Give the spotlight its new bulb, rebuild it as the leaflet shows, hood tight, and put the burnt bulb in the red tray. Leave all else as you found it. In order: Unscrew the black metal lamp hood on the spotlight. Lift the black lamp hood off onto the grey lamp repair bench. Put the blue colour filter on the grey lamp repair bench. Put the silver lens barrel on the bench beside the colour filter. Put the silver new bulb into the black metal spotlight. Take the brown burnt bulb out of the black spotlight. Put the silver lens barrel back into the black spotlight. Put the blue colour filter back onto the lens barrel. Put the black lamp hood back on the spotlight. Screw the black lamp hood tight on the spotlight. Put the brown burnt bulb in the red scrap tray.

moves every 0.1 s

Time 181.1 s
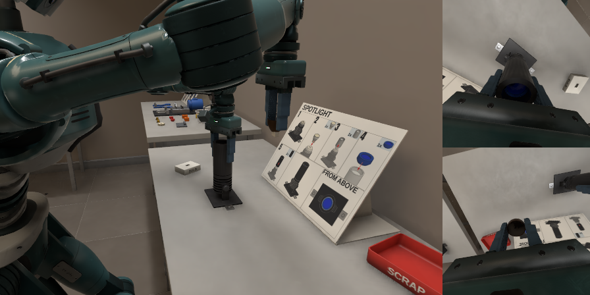C518 R527535392500600500467500594034e497496325 L500573451500600500433500574058e444521501

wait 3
L500500500500500500500
L500500500500501500500
L500500500500503500500
L500500500500504500500
L500500500500504500500
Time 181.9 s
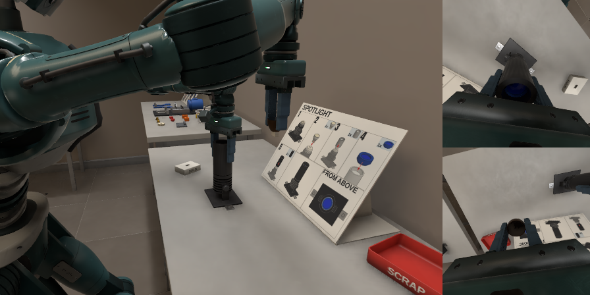C518 R527535392500600500467500594034e497496325 L500573451500600500434500575058e444521501

L500499500500505500500
L500499500500505500500
L500499500500504500500
L500499500500504500500
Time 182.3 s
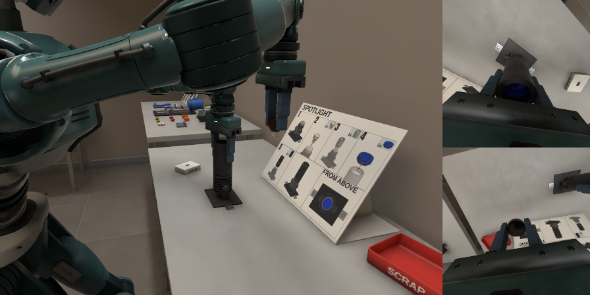C518 R527535392500600500467500594034e497496325 L500573451500600500438500578058e444521501

L500500500500504500500
L500500500500504500500
L500500500500505500500
L500500500500505500500
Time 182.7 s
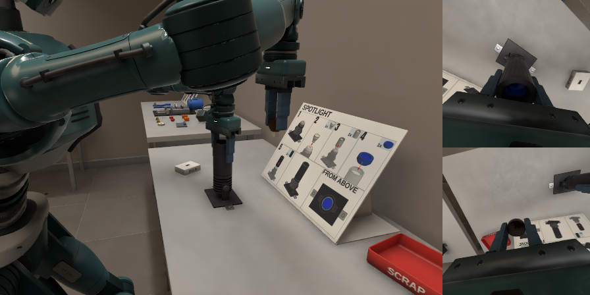C518 R527535392500600500467500594034e497496325 L500573451500600500441500581058e444521501

L500500500500506500500
hold
L500500500500504500500
L500500500500504500500
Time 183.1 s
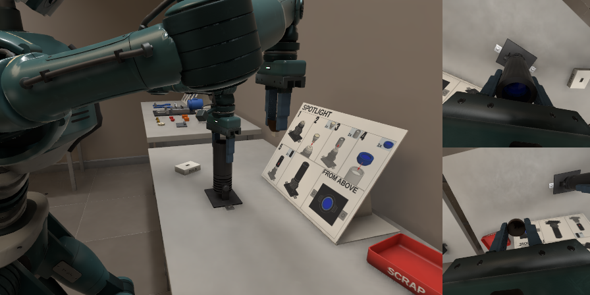C518 R527535392500600500467500594034e497496325 L500573451500600500443500582058e444521501

L500500500500504500500
L499500500500504500500
L499500500500504500500
hold
